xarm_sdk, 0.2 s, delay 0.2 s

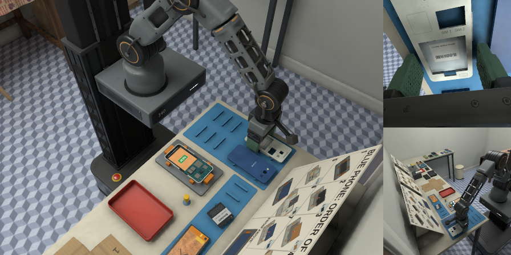R 515 49 22, 0 0 -100, 0 -100 0, 75. Camera 769 -560 851, -42 47 -78, 76 66 -1
arm.set_servo_cartesian([515.1, 48.8, 21.8, 179.7, -0.1, -0.2])
arm.set_gripper_position(675)

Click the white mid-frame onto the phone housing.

arm.set_servo_cartesian([515.1, 48.0, 22.2, 180.0, -0.1, -0.1])
arm.set_gripper_position(629)
